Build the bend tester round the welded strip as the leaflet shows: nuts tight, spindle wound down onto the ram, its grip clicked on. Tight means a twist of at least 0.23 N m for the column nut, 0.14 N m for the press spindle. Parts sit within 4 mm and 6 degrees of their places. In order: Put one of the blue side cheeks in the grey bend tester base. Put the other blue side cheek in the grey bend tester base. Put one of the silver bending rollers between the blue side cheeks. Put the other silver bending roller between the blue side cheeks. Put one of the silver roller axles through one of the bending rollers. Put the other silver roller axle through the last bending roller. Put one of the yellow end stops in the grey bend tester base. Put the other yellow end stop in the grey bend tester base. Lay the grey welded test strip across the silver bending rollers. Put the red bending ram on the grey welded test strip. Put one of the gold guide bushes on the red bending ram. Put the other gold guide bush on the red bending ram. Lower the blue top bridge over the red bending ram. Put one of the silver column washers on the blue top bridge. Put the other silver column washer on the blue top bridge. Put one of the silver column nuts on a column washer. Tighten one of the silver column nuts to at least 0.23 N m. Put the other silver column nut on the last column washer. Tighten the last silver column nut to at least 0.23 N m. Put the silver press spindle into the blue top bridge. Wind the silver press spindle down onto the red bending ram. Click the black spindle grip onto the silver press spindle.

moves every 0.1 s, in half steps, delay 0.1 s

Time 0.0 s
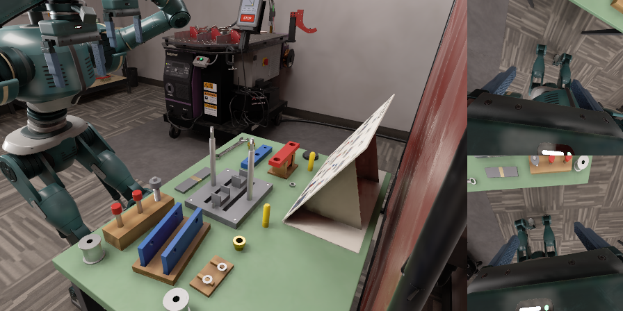C529 R407545425501600499462500407110e360524377 L410537499498600499464499407110e443516561

hold
B504501498
B515504492
B529509485
B541512479
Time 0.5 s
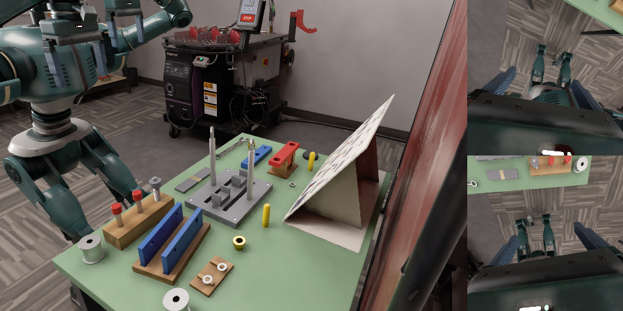C529 R411545422501600499460500408110e364524376 L416537497499600499462499407110e451516558

B550514474
B555515472
B556516471
B552515473
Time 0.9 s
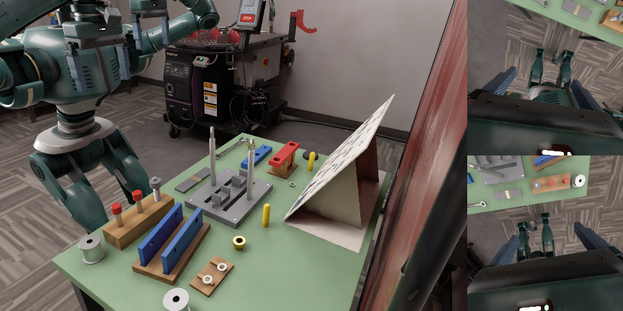C529 R429545413501600499452500412110e378524370 L440537487498600500455499411110e480516545

B544513476
B534510482
B521506489
B507502496
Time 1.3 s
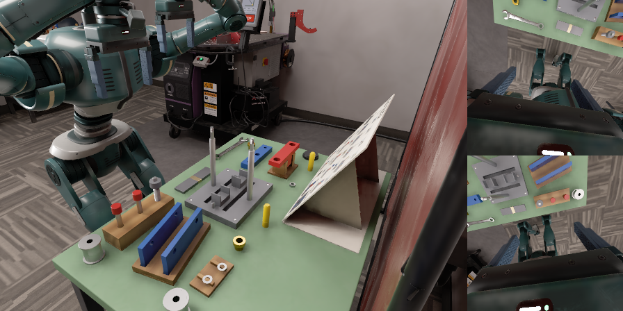C529 R441545406501600499447500415110e386524366 L456538479498600500449499414110e498516534

hold
hold
hold
hold
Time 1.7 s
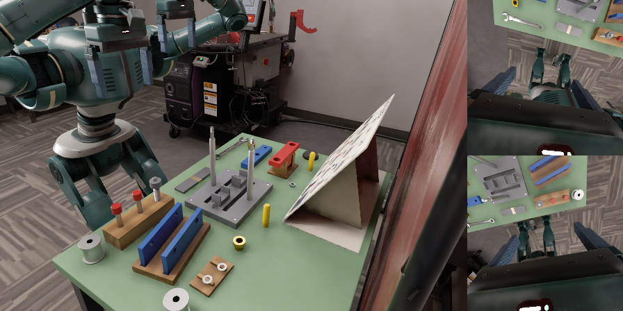C529 R440545406501600499447500415110e386524366 L455537479498600500449499414110e498516534

hold
hold
hold
hold
R502504496500504500500 L502504506500498500500
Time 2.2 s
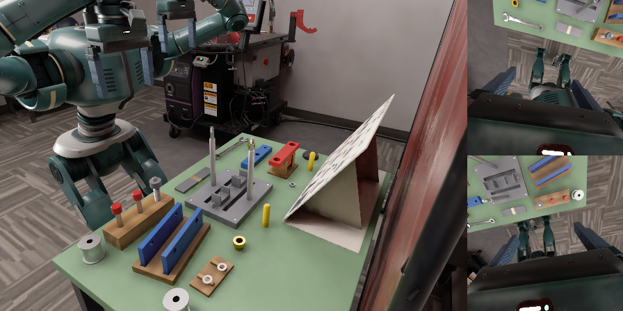C529 R440545406501600499447500415110e386524366 L455537479498600500449499414110e498516534

R506510492500508500494e490494498 L505510514500496500500e499498526
R509518484500514500500e484490499 L511518526500492500500e496496550
R513526477500522500489e482490499 L516526537500488500500e493500568
R519534471500528500500e482488499 L520532547500486500500e488504583
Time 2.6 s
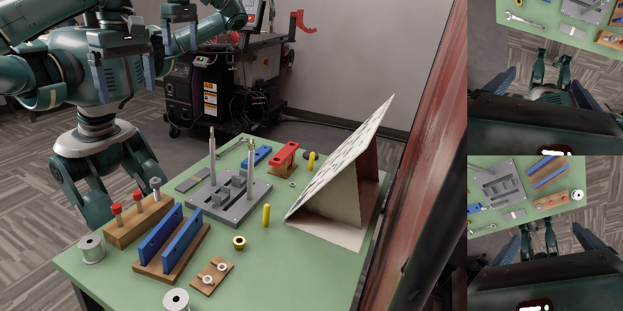C529 R442549402501600499438500421098e383522366 L458541484499600500455499411110e498516544

R523538467500530500493e482488501 L522536553500484500500e482508589
R522538465500532500500 L522536555500484500500
R520538465500532498494 L522536553500484500500
R520542465500532498500 L524538553500482500500
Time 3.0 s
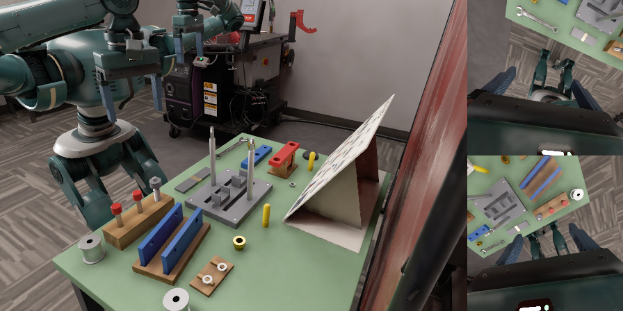C529 R447558395501600499421500438085e381522365 L463549496499600499466499406110e495521562

R520542463500532500494 L522538555500482500500e477538573
R520540465498532500500 L522538555500484500500
R520540465498532500493 L522536553502484500500
R520540465500532500500 L524536553502484500500
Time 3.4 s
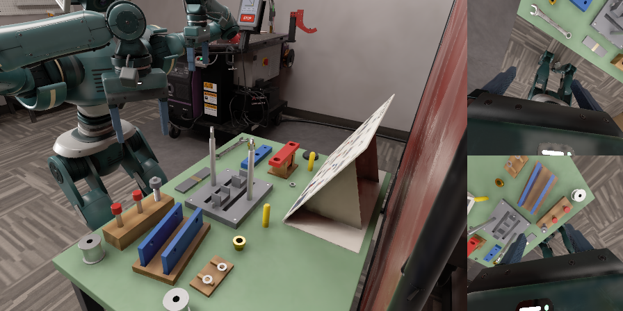C529 R452567387500600499408499460072e382526364 L469558508498600499479499402110e489531578

R518540465500532500494 L522536553500484500500
R519540467500532500500 L522538553500482500500
R521540467500530498494 L522538551500482500500
R520540465500530498500e508508502 L522538551502484500500
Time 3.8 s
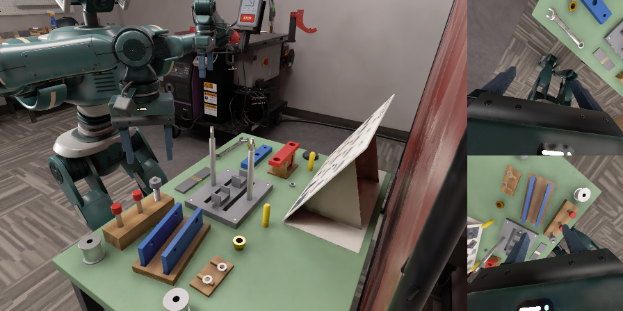C529 R457576380500600499401500484060e384530364 L474566520498600498492498400110e478540593

R518540465500532500493 L522538555502484498500
R520538465498532500500 L524536555500484498500
R522540465498532500494 L524536555500482500500
R522540465500532500500 L524538555500482500500
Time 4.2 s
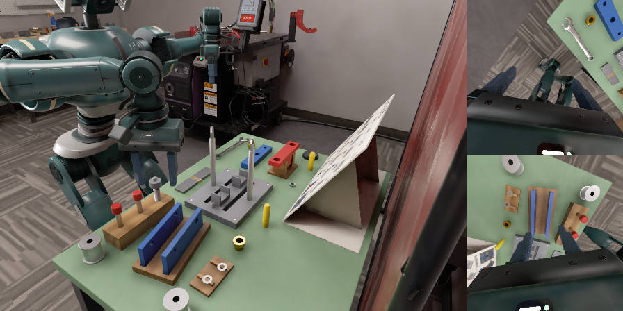C529 R462584373499600499400499505048e386531364 L479574530499600498503498400110e467546601

R520540465500532500495 L524536555500484500500
R519536469500528498500 L522536553500484500500
R515530473500524498500 L520536551502484498500e437500521
R509520482498516500500 L520532547502484498500e443488517
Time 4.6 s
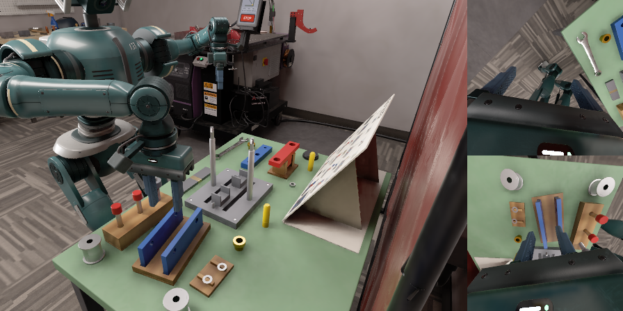C529 R467593365499600499405500530042e391536365 L486583544499600498518499402110e448550609

R506512490498510500500 L518526541500486500500e454484512
R504506496 L511520530500492500500
R502502500500500500503 L507512518500496498500
L504504508
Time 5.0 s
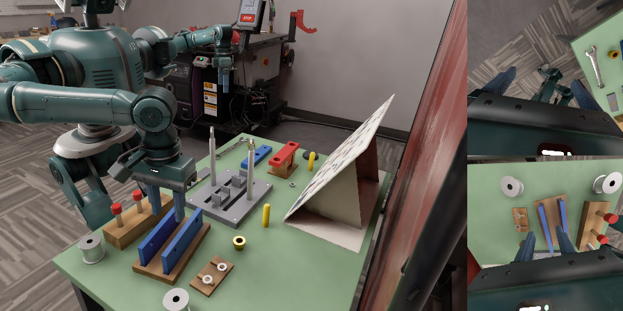C529 R468595363499600499406500535042e392537365 L489588551499600498524499403110e441548610

R500500500500500500496 L500502504500498500500
L500500500
hold
hold
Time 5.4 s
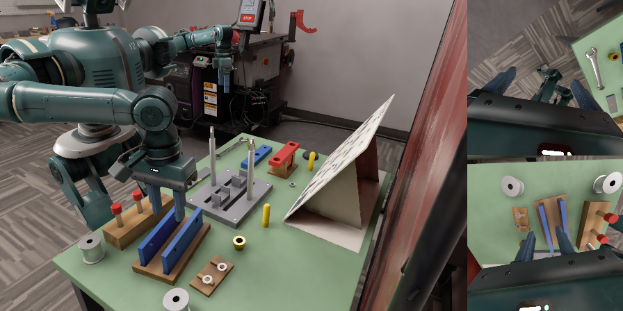C529 R468595363499600499406500535040e392536365 L489588551499600498525498403110e440548611

hold
R500506500
R500512498500500500497
R500524498500500500507
R500534496500500500507
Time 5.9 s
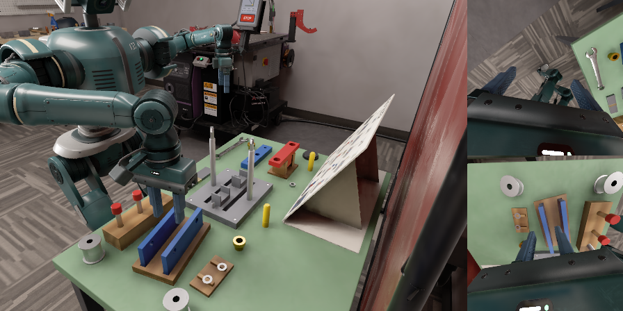C529 R468597363499600499406500535037e392538365 L489588551499600498525498403110e440548611

R500544494
R502550494
R502550496
R500550498
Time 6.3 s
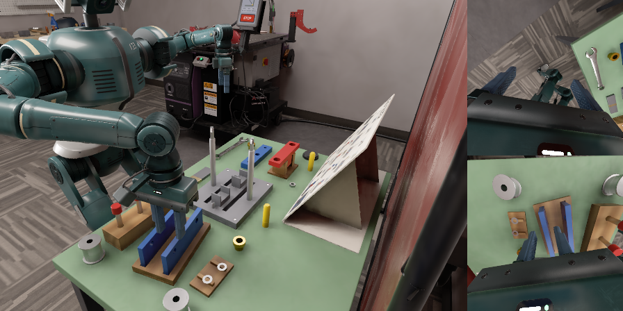C529 R468608362499600499406499535035e393542365 L489588551499600498525498403110e440548611

R500544500
R502538500500500498503
R502528500
R500516500500500500496
